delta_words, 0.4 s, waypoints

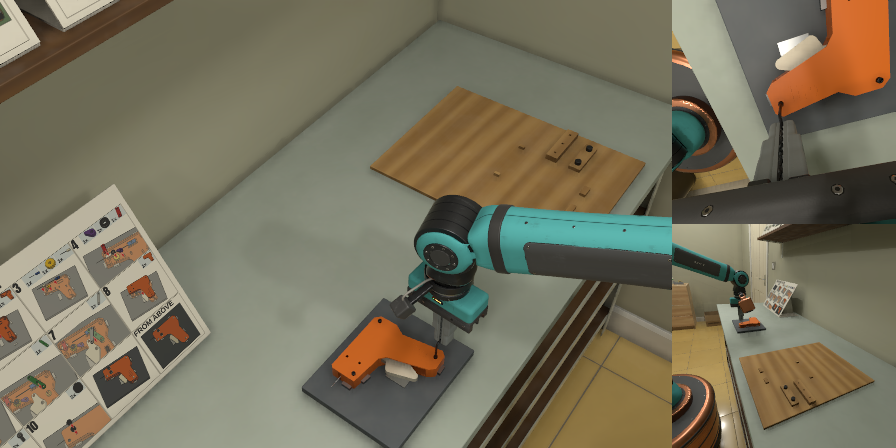R 131 978 689, 2 100 -1, -75 2 67, 2. Camera 1060, -3 73 69, 100 4 0

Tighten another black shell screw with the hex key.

R right 4 near 3 cw 17 tipright 1 close 2
